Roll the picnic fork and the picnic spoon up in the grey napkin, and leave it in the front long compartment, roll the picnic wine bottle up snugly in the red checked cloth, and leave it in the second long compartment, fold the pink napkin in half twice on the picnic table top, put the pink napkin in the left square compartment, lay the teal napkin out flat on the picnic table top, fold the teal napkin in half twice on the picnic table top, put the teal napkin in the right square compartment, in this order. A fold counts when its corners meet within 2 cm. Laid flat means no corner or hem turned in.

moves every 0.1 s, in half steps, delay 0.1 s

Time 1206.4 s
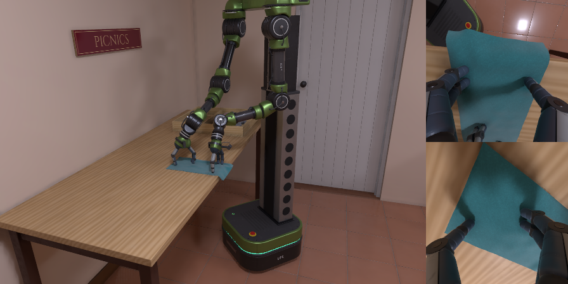C520 R456673665500600500595500530078t500452645i512548646m488547646e510579738 L501673648500600500465500406094t500556646i512445647m488446647e588594683

R502484502t500512500i500488500m500487500 L504480500i500511500m500512500
R500468502t500503500i500497500m500497500 L504462500t500488500i500512500m500512500
R500452502500500502500t500509499i500493500m500493500 L504446502t500488500i500512500m500512500
R500440504498500504500t500515497i500488498m500489498 L502438504496506504500t500490500i500511500m500505500
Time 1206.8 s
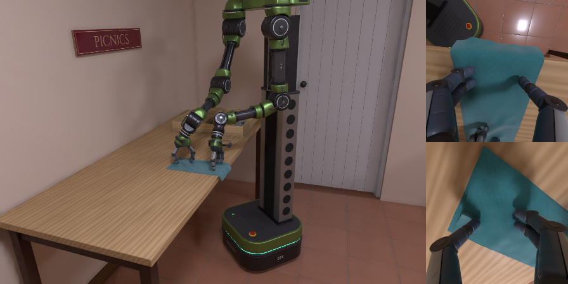C520 R456669664500600500596500530059t500462645i512539647m488538646e512581740 L502668647500600500465500406066t500542646i512458647m488460647e590593684

R502436510498498508500t500503500i500497500m500497500 L502436508492512510500t500495500i500505500m500505500
R500438522494498512500i500500501 L500440512488518514500i500501500m500501500
R500444536494496516500i500504501m500504501 L500444516486520518500t500493499i500505499m500507499
R499448554492496518500 L498450522486522518500t500499500i500502500m500502500
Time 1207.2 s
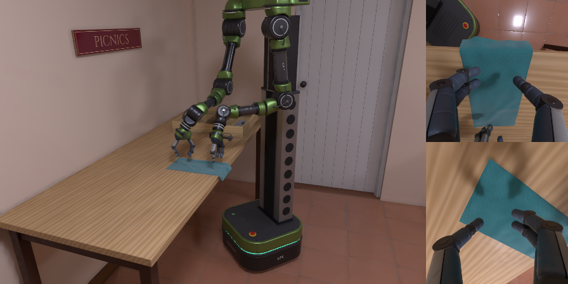C520 R456659667494600498595506531051t500466645i512534647m488534646e516585748 L501658649493600495457492410055t500536646i512464647m488464646e597592685

R497450568492496520500 L498454528486522520500t500494499i500505499m500504499
R499452580490496520500 L496458532486524520500t500502500i500499500m500499500
R501454588490496522500 L496460536486524520500i500499500
R505456590492496522500 L496462536486524520500
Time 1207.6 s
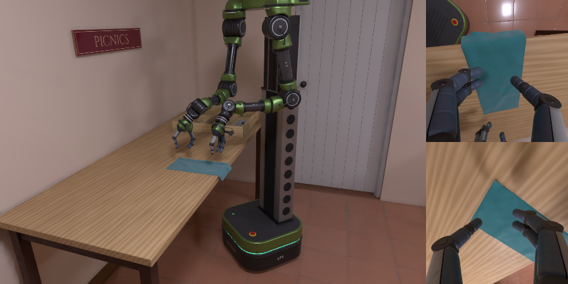C520 R455650679483598492593519532052t500465645i512535647m488534646e524591763 L500651653480597489447480417050t500534645i512466646m488467646e606591685

R507458590492496522500 L496460536486524520500
R511460584492496520500 L496460534484522520500
R517460578490496520500 L496458532482522518500
R521460568490496522500 L496458534480520518500
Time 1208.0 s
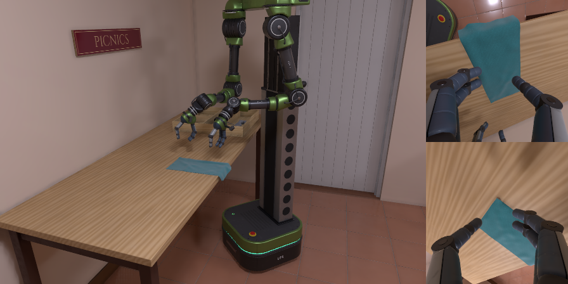C520 R456644693471595487589531533052t500465645i512535647m488534646e533594779 L499644659468593484440467427052t500535645i512466646m488466646e613588683

R525460562490496526500 L496458536478520518500
R531460556490498526500 L498458536478518518500
R535458552490498526500 L498460536478520518500
R537460548490496526500 L496458538478520518500
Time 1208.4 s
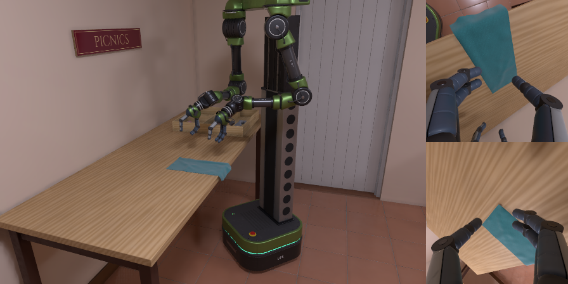C520 R461637702458589481583546532052t500465645i512535647m488534646e541593793 L498637664457587477437452439052t500535645i512466646m488466646e619586677

R539462546490496526500 L496458538478520516500
R543462544490496526500 L494458540478518518500
R544462541490498526500 L492460540478518518500
R548462537490498526500 L492464542478518518500
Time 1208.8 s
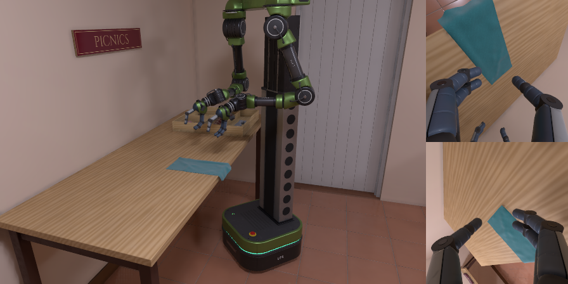C520 R467630709446581476574559531052t500465645i512535647m488534646e546590806 L497630670445579471436439453052t500535645i512466646m488466646e621584670

R550464535490496526500 L490466542478518516500
R548466529490496524500 L492470540480518514500
R542472526492496522500 L494474534484516512500
R532478520494498516500 L498478528488512510500
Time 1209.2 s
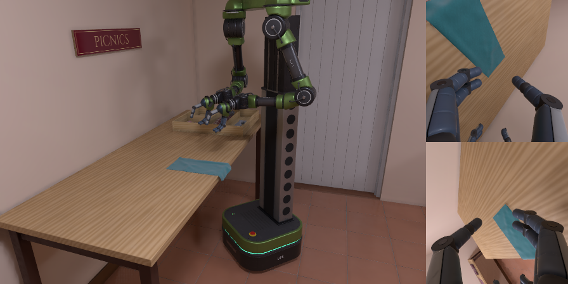C520 R475624714436571470565571529052t500465645i512535647m488534646e545586818 L496624677436570469438429467052t500535645i512466646m488466646e619584664

R524486514496498512500 L498484520492508508500
R514492508
R508496504 L500494504496502502500
hold
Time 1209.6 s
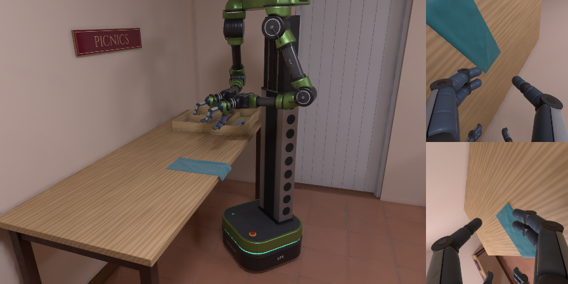C520 R478622716433567469560574528052t500465645i512535647m488534646e543584822 L495622679432567468440425472052t500535645i512466646m488466646e619584662

hold
hold
hold
B499504497
B497510492
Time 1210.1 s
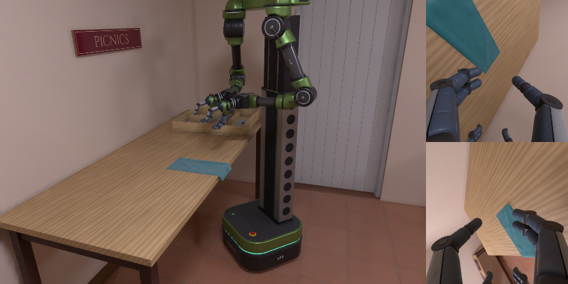C520 R478622716433567469561574528052t500465645i512535647m488534646e544584822 L495622679432566468439425473052t500535645i512466646m488466646e619584661

B495517486
B493524480
B491531475
B489538470
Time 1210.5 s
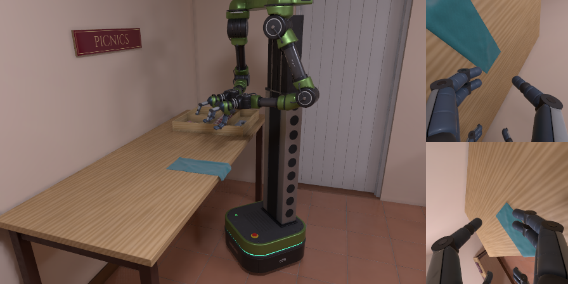C520 R483622714431567473562574525052t500465645i512535647m488534646e555585815 L499622677431567472438425477052t500535645i512466646m488466646e621584651

B488543465
L502500498 B487548460
B486553456
B484558453
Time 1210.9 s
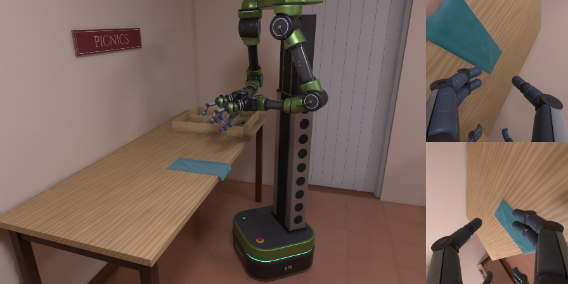C520 R495622709428567481565574517052t500465645i512535647m488534646e578584801 L505622669428566480436425484052t500535645i512466646m488466646e623584630

B484562450
B483565448
B483567446
B482568445
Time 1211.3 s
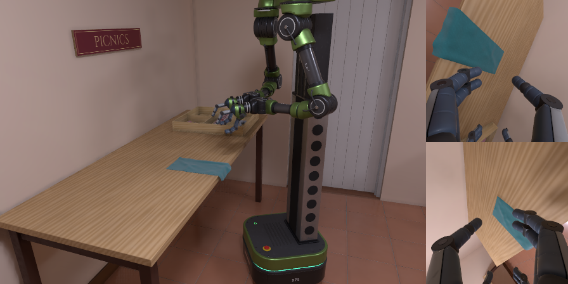C520 R509622699426567493566574507052t500465645i512535647m488534646e605584777 L513622658426566492434425494052t500535645i512466646m488466646e623584601

B482569444
B482569444
B483568444
B483567446
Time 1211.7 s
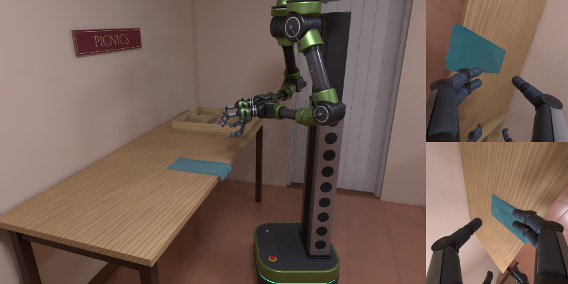C520 R522622686426567505567575495052t500465645i512535647m488534646e630584746 L519622645425566505434425506052t500535645i512466646m488466646e618584570

B483565448
B484562450
B485558453
B486553456
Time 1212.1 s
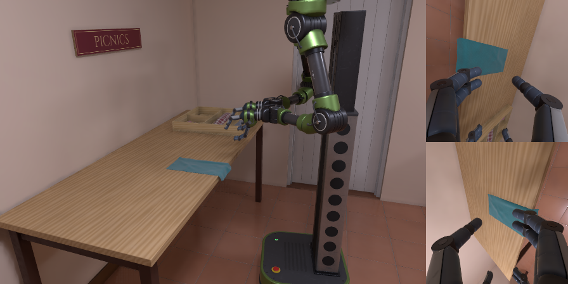C520 R531622672427567517565575485052t500465645i512535647m488534646e648584716 L522622632427566516436425516052t500535645i512466646m488466646e608584543

B487548460
B488543465
L500500504500500500500 B489537470
L500500504 B491530475
